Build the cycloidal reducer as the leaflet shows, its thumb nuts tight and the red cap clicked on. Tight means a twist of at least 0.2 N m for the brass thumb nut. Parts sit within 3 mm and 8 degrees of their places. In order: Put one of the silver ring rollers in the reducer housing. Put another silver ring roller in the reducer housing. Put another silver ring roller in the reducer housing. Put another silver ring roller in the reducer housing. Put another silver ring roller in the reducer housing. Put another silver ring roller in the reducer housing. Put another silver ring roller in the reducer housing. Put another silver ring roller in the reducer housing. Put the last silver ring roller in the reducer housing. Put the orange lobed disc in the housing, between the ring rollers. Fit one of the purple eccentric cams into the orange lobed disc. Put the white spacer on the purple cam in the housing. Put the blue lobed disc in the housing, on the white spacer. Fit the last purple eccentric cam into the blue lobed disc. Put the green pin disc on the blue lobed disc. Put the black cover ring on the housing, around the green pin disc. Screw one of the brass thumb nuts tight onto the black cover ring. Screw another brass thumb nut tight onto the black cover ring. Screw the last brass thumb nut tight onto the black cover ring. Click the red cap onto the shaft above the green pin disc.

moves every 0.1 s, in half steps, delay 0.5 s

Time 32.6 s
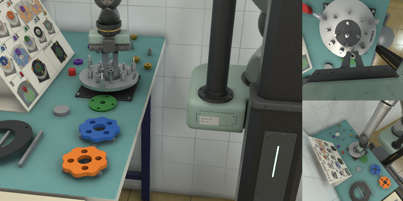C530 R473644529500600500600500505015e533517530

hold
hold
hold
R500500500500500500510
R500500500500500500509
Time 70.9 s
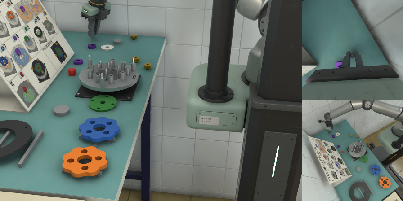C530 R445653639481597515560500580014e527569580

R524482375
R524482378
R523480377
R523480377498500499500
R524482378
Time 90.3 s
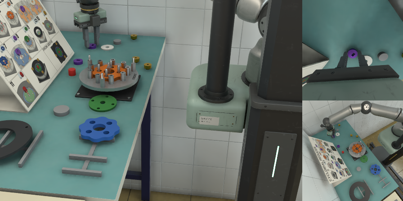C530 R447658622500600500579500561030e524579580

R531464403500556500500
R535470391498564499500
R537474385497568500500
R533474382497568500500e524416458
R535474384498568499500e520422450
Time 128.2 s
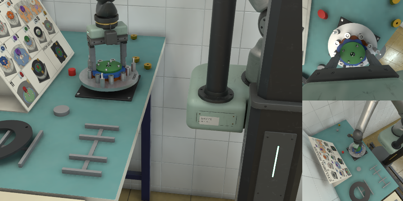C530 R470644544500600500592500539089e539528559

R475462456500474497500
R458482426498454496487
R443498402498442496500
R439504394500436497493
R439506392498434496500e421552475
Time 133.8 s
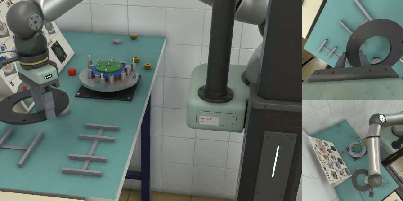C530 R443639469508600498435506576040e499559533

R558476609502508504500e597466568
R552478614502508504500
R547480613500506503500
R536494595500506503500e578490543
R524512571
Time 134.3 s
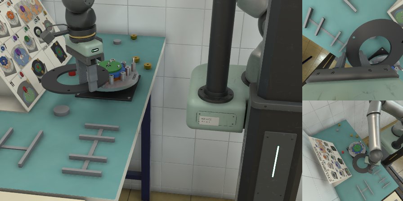C530 R464633494504600499440503580040e520543557

R512530541502502501500
R505542516
R500536503
R498520499
R500508500
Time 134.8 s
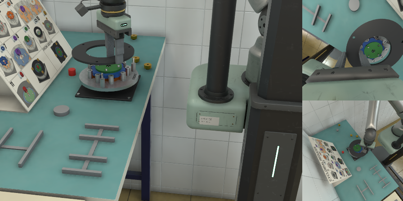C530 R478629524500600499445501584040e546536573

hold
hold
R500500500
hold
hold
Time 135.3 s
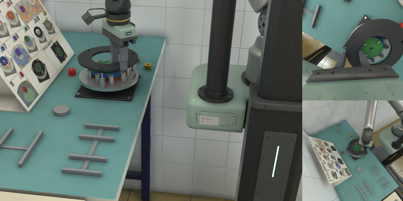C530 R479637529500600500446500584040e547539575

hold
R500502500503500500500
R500504500503502500500
R500506500
R500508500
R498510499
R498510499
R500510500
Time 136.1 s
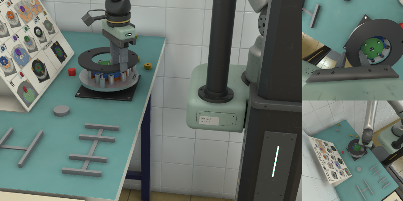C530 R480638529500600500446500584040e546539575

R500510500
R500510500
R500508500e498510506
R500504500e498510506
Re499502502
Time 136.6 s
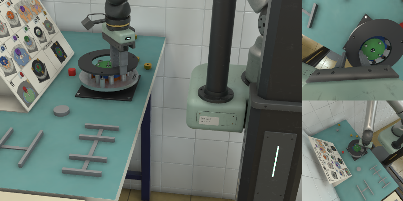C530 R479640529500600501447499585040e545540575

hold
hold
R502500501500500500510
R500500500500500500509
R500500500
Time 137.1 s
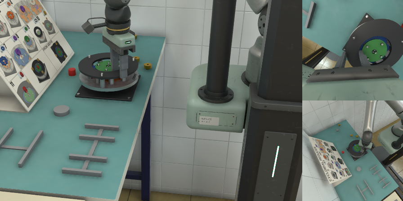C530 R479643529500600501447500585040e544542576

R500492500
R502482501
R505466514500496500500
R511458528500492500495
R526472559500486500500
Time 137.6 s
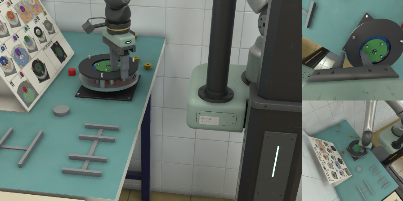C530 R479643529500600501447500585049e544542576

R538496589500480500496e574512538
R545512609500476500500e584524545
R547518613500472500500e586528542
R547518613500472500500e582530537
R547520613500474500500e577530531
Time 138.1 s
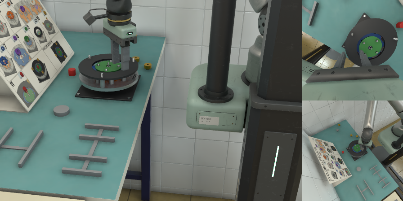C530 R481636532500600501444500583044e549539576

R541526596500478500500e562530524
R531534571501482498500e540532520
R517542540501488498500
R505548516
R500538503
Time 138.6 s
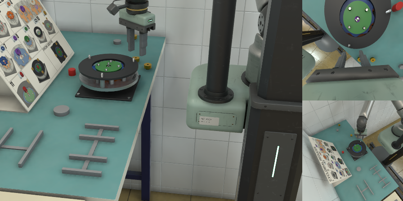C530 R492638560500600500427500568040e571544587

R500522500
R500510500
hold
hold
hold
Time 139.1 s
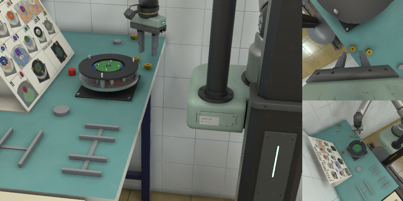C530 R499648577500600500418500557040e580553593

R501502498
R501508498
R501516498
R500522500
R500526500
R498526499
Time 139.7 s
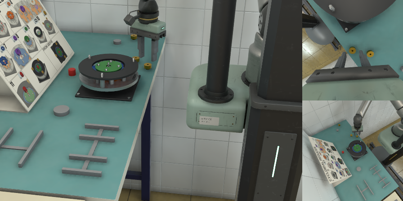C530 R499651577500600500418500557040e579554593

R500518500
R500510500500500500460e501512506
R500504500
hold
hold
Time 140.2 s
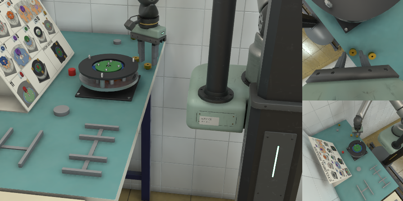C530 R499656577500600500418500557040e578556594

hold
hold
hold
hold
R500498500
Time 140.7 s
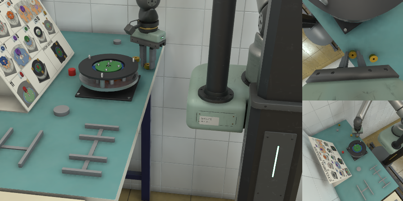C530 R499659577500600500418500557024e577558595

R500494500
R500486500
R500464500
R500442500
R500424500e522464484
R500418497e523464482
R491430486500496500500
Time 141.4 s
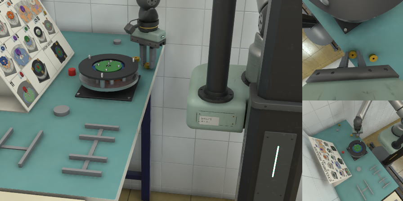C530 R499658577500600500418500557023e577558595

R478448466500492500500
R461466438500484500500
R448480413500476500500e433496492
R439488399498474499500e417502490
R435488396498474499500e408502483
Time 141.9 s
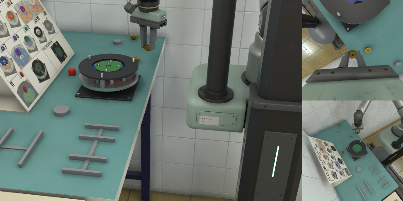C530 R499640576500600500418500557023e582549591

R437486395499472502500e407504477
R438488396499472502500e408506473
R439494399500474500500e407508467
R441500403500476500500e409512464
R457514428499482502500e430516473
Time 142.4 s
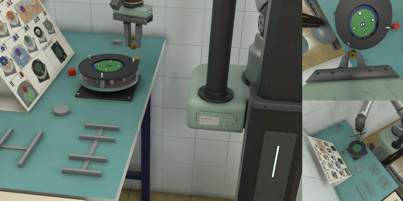C530 R486632555501600500409501540023e569545588

R475526456499488502500e455518484
R487524480e475516494
R495516494
R500508500
hold
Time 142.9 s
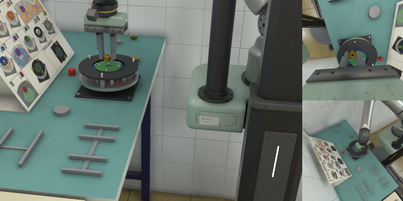C530 R470631527501600500401501517023e543547579

hold
hold
R499502502
R499506502502498501500
R499508502
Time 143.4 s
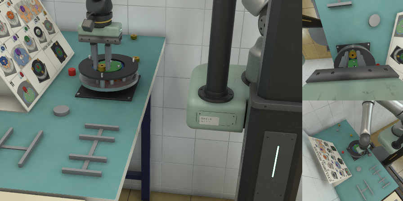C530 R468636524500600500401500513023e536550577

R500506500
R500508500
R500510500
R500510500
R500508500
R500506500
R502504501501500498500
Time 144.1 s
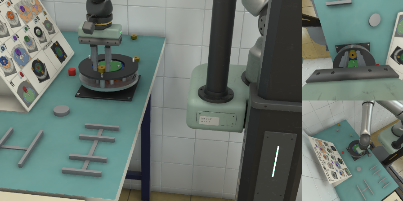C530 R468637524499600500401499513023e536551577

hold
hold
R502502501500532497500
R502502501500566497500e498486489
R502502501500590497500
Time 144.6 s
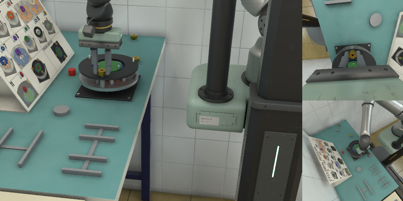C530 R467640524499600500401499513023e535552577

R502502501500604497500
R502502501500612497500e498466473
R502502501501614498500
R502502501501612498500e497466470
R502502501501612498500
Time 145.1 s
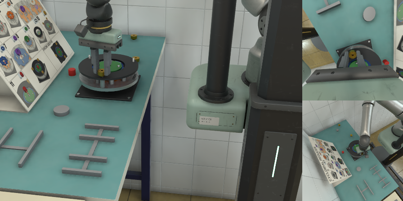C530 R467640524500600500410500544023e535550576

R502502501501614498500
R502502501501614498500e496466462
R502502501501612498500
R502502501501612498500
R502504501501614498500e497472458
